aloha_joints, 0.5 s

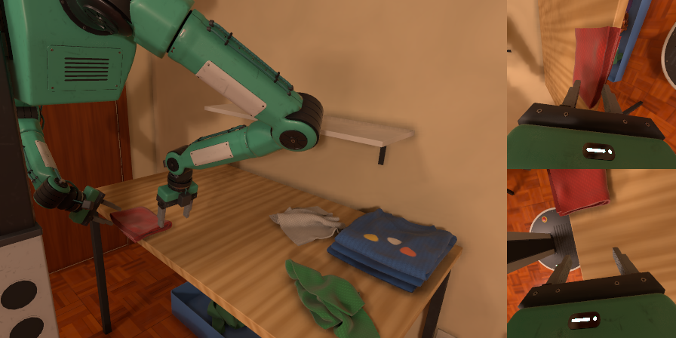R joints 53 29 -117 113 34 -53 15, 296 -36 105, 1 28 -96, 100 0 1, 80. L joints -2 42 -93 106 -59 -78 23, 200 179 65, 80 0 -60, -60 0 -80, 42. Torso joints 879. Base. Camera -223 -848 584, 69 65 -32, 69 -72 4
[-0.032, 0.732, -1.629, 1.856, -1.025, -1.369, 0.404, 0.39, 0.928, 0.505, -2.037, 1.967, 0.586, -0.921, 0.260, 0.73, 0.879, 0.000, 0.000, 0.000]

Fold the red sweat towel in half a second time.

[-0.048, 0.621, -1.660, 1.693, -1.159, -1.426, 0.483, 0.39, 0.912, 0.558, -2.044, 1.953, 0.559, -0.817, 0.231, 0.73, 0.879, 0.000, 0.000, 0.000]
